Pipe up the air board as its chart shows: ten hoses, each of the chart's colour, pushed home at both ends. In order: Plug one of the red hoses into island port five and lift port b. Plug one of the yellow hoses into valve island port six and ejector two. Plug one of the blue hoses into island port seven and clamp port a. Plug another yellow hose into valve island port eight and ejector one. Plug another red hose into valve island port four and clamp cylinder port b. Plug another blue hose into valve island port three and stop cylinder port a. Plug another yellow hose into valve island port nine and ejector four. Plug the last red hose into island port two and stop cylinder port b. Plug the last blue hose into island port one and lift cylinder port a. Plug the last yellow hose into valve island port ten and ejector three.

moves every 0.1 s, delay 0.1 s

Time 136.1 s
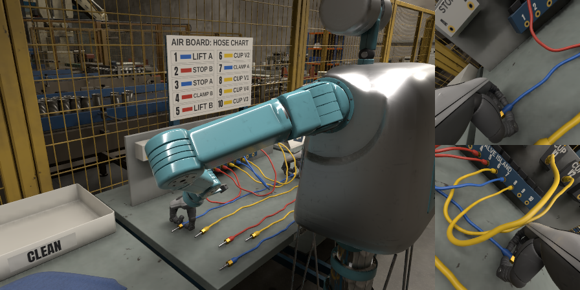C518 R582638561500600500430500572004t518533607i518561608m507543574e658552563 L474638461499600500580501440005t517467607i518439608m506456574e482552384

Rt500503498i500497499m500500497 Lt501497499i501503499m500500497
R500497500t501507497i501493497m500500497 L500496500t501492497i501507497m500500497
R500489500t502514494i503487494m500500497 L500488500t501487494i502513494m500500497
R499476499500498499500t502518490i503484490m500500497 L500476501500503500500t502482490i503516490m500500497
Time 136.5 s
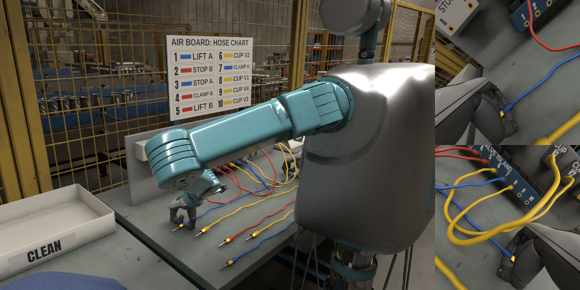C518 R582638560500600500430500572004t518533605i518560607m507543571e659552563 L474638461500600500580500440004t518467606i518440607m506456571e482551384

R497464498501495499500m500500497e508479502 L502464503500507500500m500500497
R495454496501491498500t502518490i501484491m500500497 L504455504500511500500t502481490i503516492m500500497
R495448495501489497500m500500497 L505448505500513500500t502482490m500500497
R494444495501488497500m500500497 L505444505500514500500i502516491m500500497
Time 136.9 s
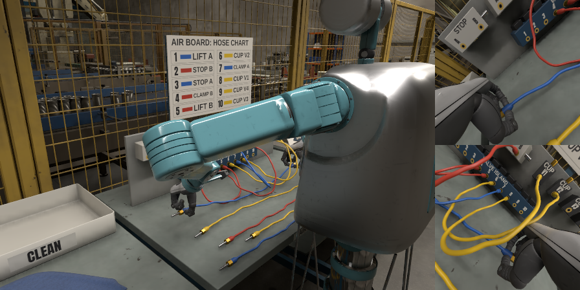C518 R580621559502600502424501565001t518535606i520558606m507543567e663542563 L475621462499600500572501431001t518465606i519442607m506456567e483542377

R494443495502488497500m500500497 L505443506500515500500m500500497
R493443495502488496500 L505443506500515499500
R493444494502488496500 L505443506500515499500
R489447493501487496500t502518489m500501499 L503447506500516500500m500499499
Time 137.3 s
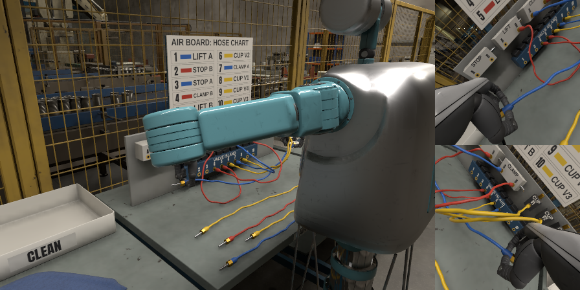C518 R578600558506600505415502553001t518535606i519558607m507543564e666536563 L477600464499600500558501419001t518465606i520442607m506456564e485536372

R484453491501485496500t502519489i503483490e484480506 L500454506499518500500
R477464490502484496500e475480509 L496464507499520500500
R471477488502484496500 L492476508500520500500e497490504
R466488487502484496500 L489488508500520500500
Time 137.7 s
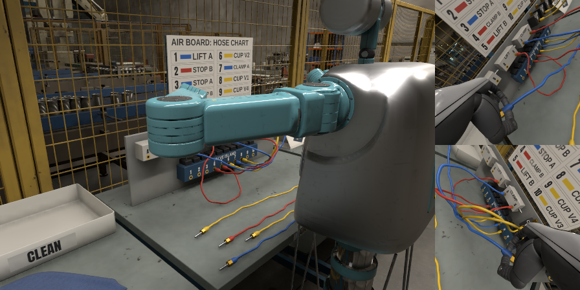C518 R572580554510599510406506534001t518535606i519558607m507544563e660528565 L477580467499600500535500406001t518465606i520442607m506455563e485532371

R463496486502484496500 L487496508500520500500
R462501486502484496500 L487501507500520500500
R462502486502485496500 L486501507501520500500
R462502486502485497500 L486501507501520500500
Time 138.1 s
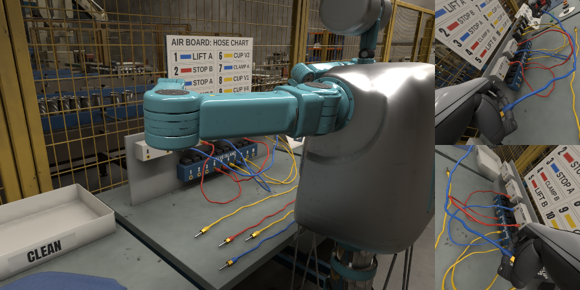C518 R557577548513598516401512511001t518535606i519558607m507544563e641524568 L472577470499600500507500400001t518465606i520442607m506455563e483530375

R462502485502484497500 L486501507500520500500
R463502485502484497500e459495495 L487501508500520501500
R463501486502484496500 L487501508500519501500
R462501486502484496500 L487501507500519501500
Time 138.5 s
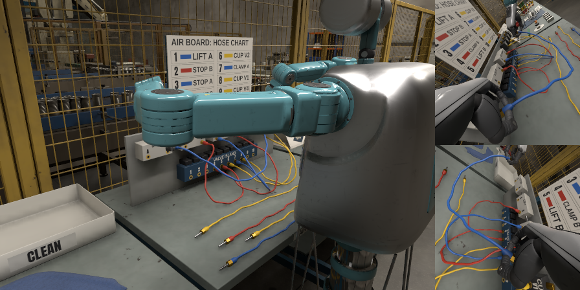C518 R539578542515596523403518486001t518535606i519558607m507544563e618522566 L466577474499600501474501403001t518465606i520442607m506455563e479531384

R462502485502484497500 L486501507500520500500
R463502486502484497500 L486501508499520500500
R463501486502484497500 L487501508500520501500
R464508487502485497500 L487501507500519501500
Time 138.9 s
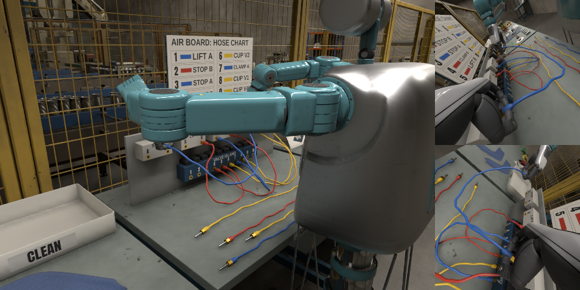C518 R525579536515595528409524467001t518535606i519558607m507544563e605522562 L460578476499600501451501413001t518465606i520442607m506455563e477532393

R466520487502486497500 L486502507500518501500
R474534491502489498500e472516483 L489504507499513501500
R487548496501494499500 L494505505499507501500
R497555500 L497504503
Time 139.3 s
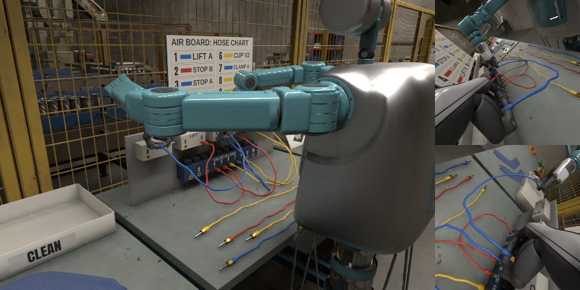C518 R511587531513593533419529450001t518535606i519558607m507544563e590527554 L455579479499600501431500428001t518465606i520442607m506455563e476533406

R500558501 L498505502
R496555497 L498507502500500500500
R489549492e486526485 L497509502
R480539491 L497513503e500502505
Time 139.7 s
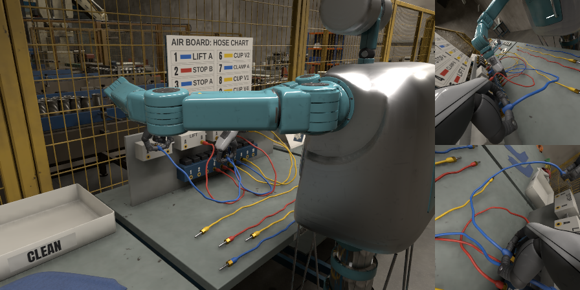C518 R510610531513593534420530449001t518536606i519558607m507544563e587540551 L454581480498600501429500429001t518465606i520442607m506455563e476534408

R473529495 L497517503
R476525500 L497520503
R485525503 L499525501
R493520504 L499521500
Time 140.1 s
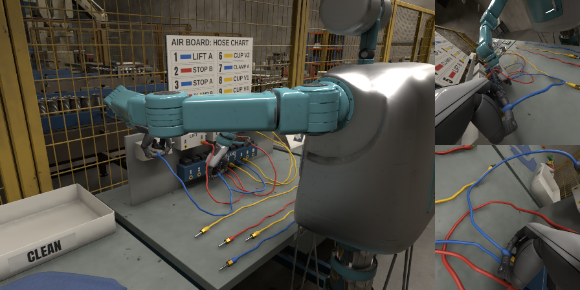C518 R500624528513593534420530449001t518536606i519558607m507544563e578549540 L453588481499600501429500429001t518465606i520442607m506455563e476536411

R498510502 L500510500
hold
Lt503483490
hold
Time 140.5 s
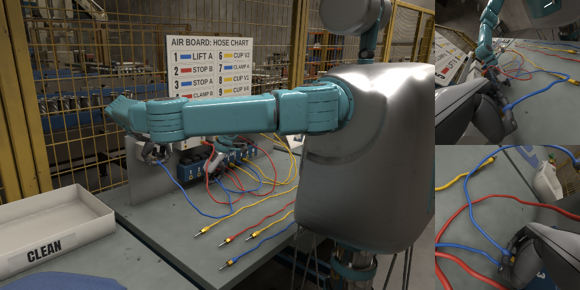C518 R498629529513593534419530449001t518536606i519558607m507544563e577553537 L453593481499600501429500429001t518465606i520442607m506455563e476539411

hold
hold
hold
L501500500
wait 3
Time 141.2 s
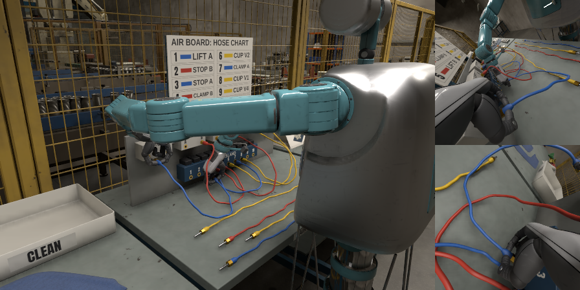C518 R499629529512593534419530449001t518536606i519558607m507544563e577553537 L453593481498600501429500429001t518465606i520442607m506455563e476538411

R498499501501501501500e500503499 L498500502500499500500
R496498503501503501500e501504498 L497500503500498500500
R496498504501503501500e500504498 L496500504500498499500
R496497504500502501500e500503498 L496500505
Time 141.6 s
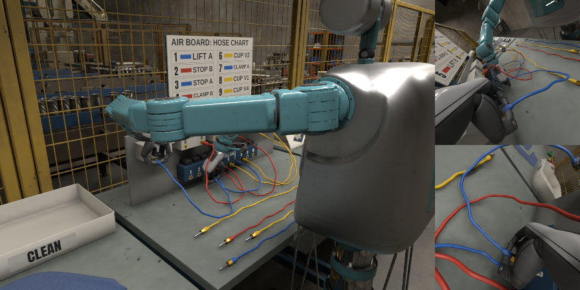C518 R497628530512593535418529451001t518536606i519558607m507544563e577554536 L452593482499600501431500428001t518465606i520442607m506455563e476539412

R496498505e499503497 L496499505500499500500
R497499505e499503497 L496499504
R498499502e499503498
L499500501
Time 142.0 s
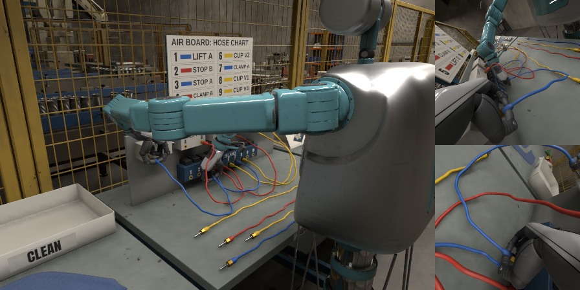C518 R496628531512593534417529452001t518536606i519558607m507544563e577555535 L450593484499600501431500427001t518465606i520442607m506455563e476539415

hold
R500500501
hold
hold
hold
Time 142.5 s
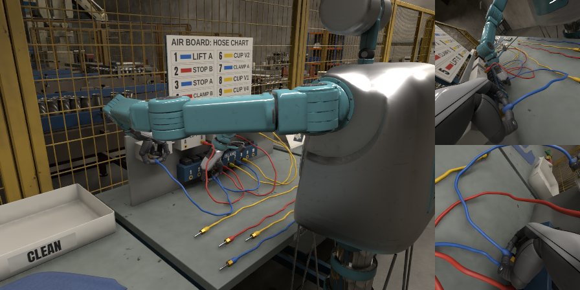C518 R496628532512593534417529452001t518536606i519558607m507544563e577556535 L450593484499600501431500427001t518465606i520442607m506455563e476539415

hold
R500499500501498500500t502516491i502484491m500501500 Lt503485492i502514491
R500498501501496501500t502514492i502486492 L499499501t503487493i501513492
R500498501501495501500t502513493i502487493 Lt503489494i502511493
R500498501500495500500t501512493 Lt502489495i501510494
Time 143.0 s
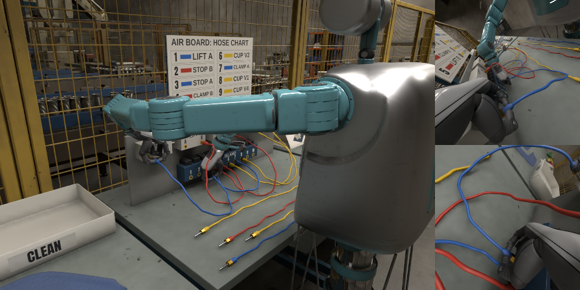C518 R496627532510593536419528449002t518535606i520558607m507545563e578555536 L450593484499600501431500427002t520465606i524442607m506455563e476538415

R500497501501494500500t501512494i501489494 L500499501500501500500t501490495i497510493
R500497502501494501500t501511494 Li497510494
R501497502501495501500 L500499501i499509495
R500497501501495501500 L499499500i501508496
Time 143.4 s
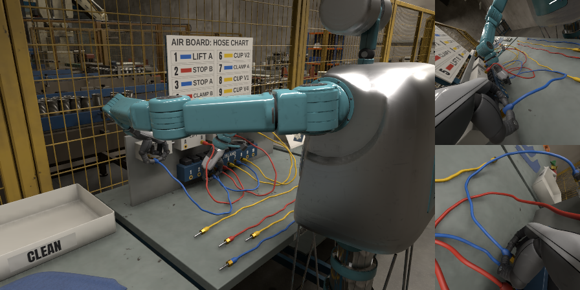C518 R496626532506592538423529442002t518535606i519558608m507545563e578555537 L450593485499600501431500428002t519466606i518442607m506455563e476538416

R499496501502493501500 L499498500
R500495501502492502500i501490495 L499498501t502491496
R500495502502493502500 L499499502i501508496
R499496503503494502500 L498499502
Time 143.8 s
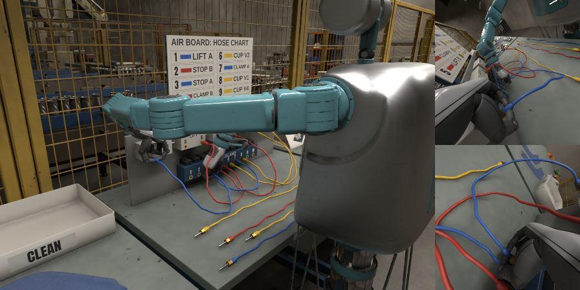C518 R496625533500591541429528436002t518535606i519558608m507545563e580555539 L450592485499600501431500428002t520466606i520442607m506455563e476538417

R497498503504495503500t501510495 L497499503
R496499504504497504500 L496499504
L497500504
R498500504
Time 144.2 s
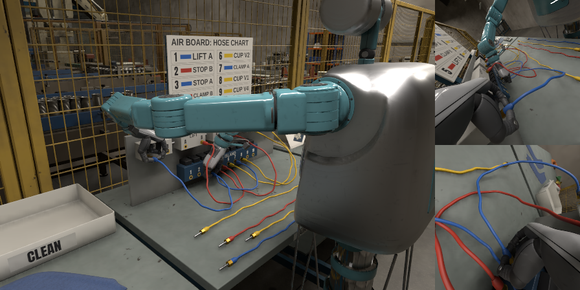C518 R495624534494589545431528433002t519535606i518558608m507545563e580555540 L449592486499600501430500428002t520466606i519442607m506455563e477538419

hold
R499500502
hold
hold
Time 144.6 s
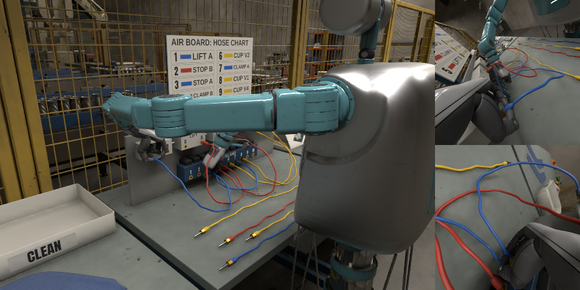C518 R494624534494589545431528433002t519535606i518558608m507545563e580555540 L449592486499600501430500428002t520466606i519442607m506455563e477538420

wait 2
Lt500492496i501507497
Rt500508496i502492496m500499501 Lt500496498i500503498
Rt499502499i500498498m500499505 Lt500501500i499500500
Rt499496500i499504499m500497508 Li500499500
Rt499495501i499506500m500498508 Lt500502500i500498500
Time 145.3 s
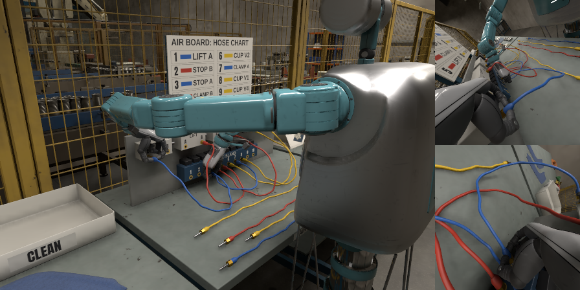C518 R494624534494589545431528433003t519534606i518560608m507544567e580555540 L448592486499600501431500428004t520467607i519441607m506455563e477538420

Rt499495500i499506500m500500507 L499500500t500502500i500498500
Rt499496500 Lt500504501i500497500
Rt499497500i500501500 Lt500502500
Ri500499500 Lm500500501
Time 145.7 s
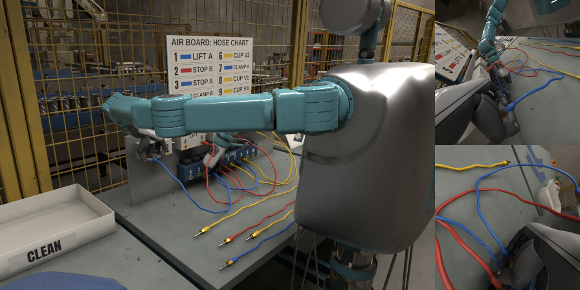C518 R494624534494589545431528434010t518529606i518565608m507543574e580555540 L448592486499600501431500428009t520470607i519438607m506455563e477538420

Lt498500499i499499500m500501505
Rt499499500 Li499499500m500502507
R503501497 L503500497t498500500m500501509
R507501493500499499500t499500500 L507501494500501500500
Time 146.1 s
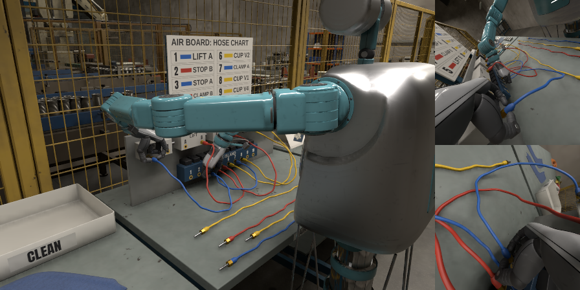C518 R494624534494589545431528434011t517528607i518564608m507544574e580555540 L448592486499600501431500428009t519470606i518437607m506457568e477538420

R509501491500498499500 L509501491t499500500m500499504
R508501491 L510501491500501500500m500500502
R505501494t500501500 L507501494
R502501497 Lm500500501
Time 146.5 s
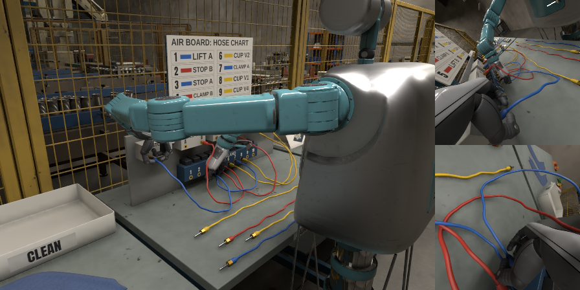C518 R498625531494589545432529432010t517529607i518564608m507544574e582555542 L452592483499600501430500429009t518470606i518436607m506457573e476538413

hold
R500500500i500499500 Lt500499500i500501500
Rt501505500i501495500 Lt500495500i500505500
R500499500
Ri501495500 Li500505500
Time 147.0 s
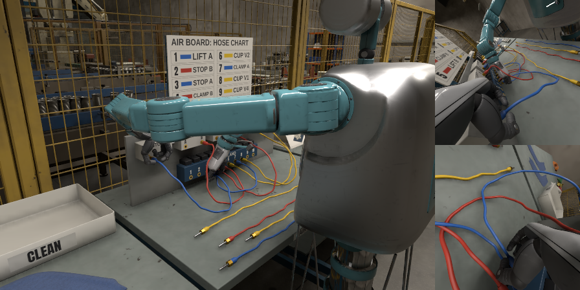C518 R498625530494589545432529432008t517530607i518563608m507544574e582555542 L452593483499600501430500429007t518469606i518437608m506457574e476539412

Rt500502500i500495500 Lt500498500i501505500
Rt500501500i500495500 Li501505500
Rt499501500i500495500 Lt500498500i501505500
Rt500502500i501495500 Lt500498500i500505500
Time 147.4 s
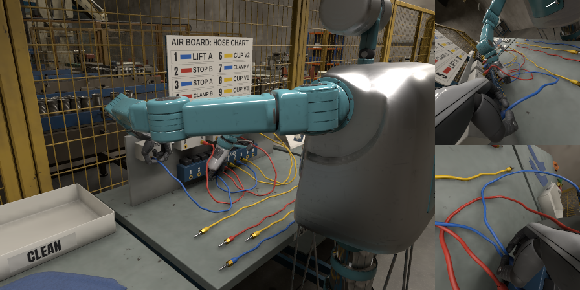C518 R498625530494589545432529433000t518535607i519556608m507544574e582555542 L452593483499600501430500429000t518465606i519444608m506457574e476539412

Rt500503500i501495500 Lt500497500i500505500
Rt500504500i501495499 Lt500496500i501505499
Ri501494498 L500500500i501503499
Rt499502498i500497498 Lt500498498
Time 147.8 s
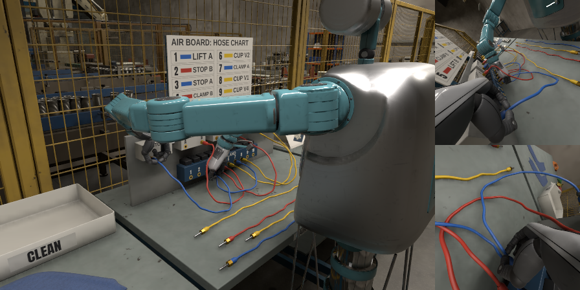C518 R498625530494589545432529433000t518536608i519553609m507544574e582555542 L452592483499600501430500429000t518464607i519447609m506457574e476538412

Rt501510494i502490493m500500498 Lt501490494i502510493m500500498
R497501503t502517489i504484488m500500497 L497500502t502483489i503517488m500500497
R494501506t502521486i504481485 L494500506t502479486i504519485m500500497
R492500509m500500497 L492500509i504519486m500500497
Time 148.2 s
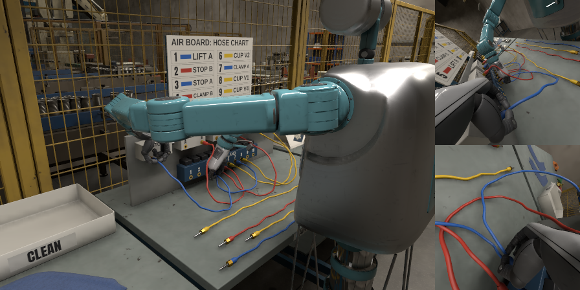C518 R498625531494589545432529432000t518536607i519552608m507544572e582555542 L452592483499600501430500429000t518463607i519448608m506456572e476539413

R492500511m500500497 L492500510t502480487m500500497
R491501512t502520488i504482487m500500497 L491500510m500500497
R490501513501500500500m500500497 L489500511m500500497
R491501511m500500497 L490500510m500500497
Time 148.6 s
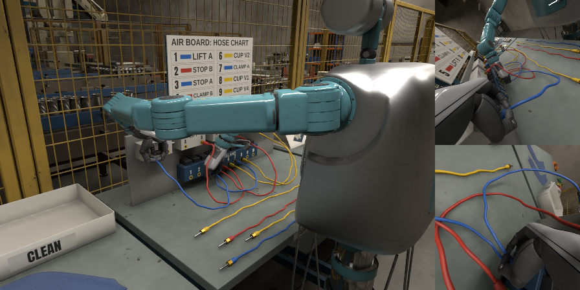C518 R496625532494589544432529432000t519538605i520551607m507544569e580556539 L450592485499600501430500429000t518463606i519448608m507456569e477539418

Rm500500497 Lm500500497
Rm500500497 Lm500500497
Rm500500497 L496501505m500500497
Rm500501498 Lm500499498
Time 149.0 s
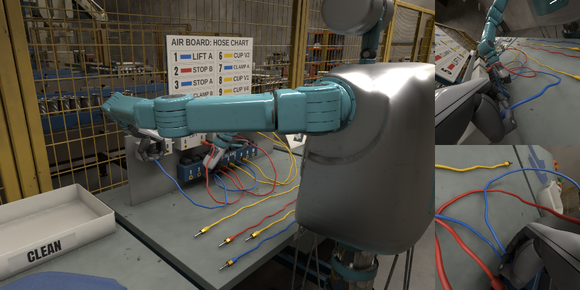C518 R494625534494589545432530432000t519538605i519551606m507544565e579556538 L449592486499600501430500429000t518463606i519448608m507456565e477539422

Rt502519489i504483489 Li504518487
R498500503t501514492i503488492m500500501 L498500502t501485491i502512491m500500501
R500500500t499503498i500501498m500500504e501495504 L501500499t500496497i500500497m500500506
R500500500t499494501i499510501m499500507 L501500500t500505501i499490500m500501509e499496493
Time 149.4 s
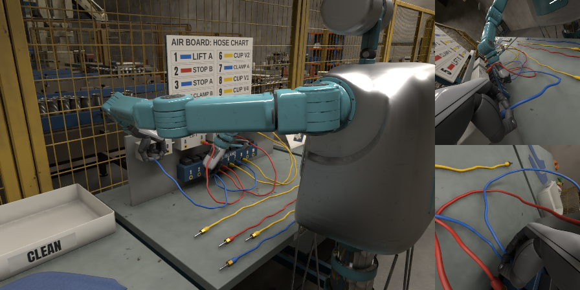C518 R494625533494589545432530433000t519538605i519551607m507544564e579556538 L449592486499600501430500429000t518463606i519448608m507456564e477539421

R500499500t499493502i498512501m499499505 L500498500t499507501i498489500m500500509
R503491497t498492502i498512502m500500503 L503490498t499508502i498489501m500502504
R507481494t498493501i499505500m500500502 L507483493t499504500i499495500m500500502
R509468491i500501500m500500502 L509480490i500499500m500500501
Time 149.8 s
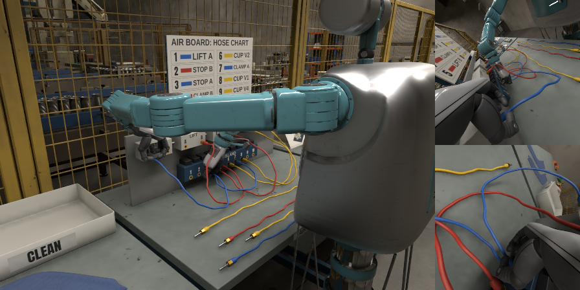C518 R495622532494589545432529433008t518531607i518564608m506544570e580553540 L450590485499600501430500429008t517469607i518436608m507457573e476537418

R510458490m500500504 L510482490t500499499
R509450491m500500502 L509485491
R508445491t499500500m500500502 L509487492i500501500
R509443491m500500501e505467510 L509489491
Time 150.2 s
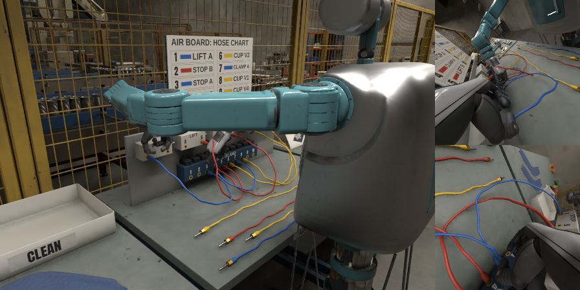C518 R499605529494589545432530433010t517529606i518564608m506544573e583545546 L454582481498600501430500429008t517469606i518436608m507457574e476534410

R511443491i500499500 L509490490i500501500
R520449497498504501500t500501499i500498499 L510491489500495500500t500498499i500502499
R530458505497509502500t501504498i501495498m500500498 L510493487500490499500t500499500i500502500
R540473513496514502500t501503500i500499500m500500501 L510496485500486499500t500498499i500502499
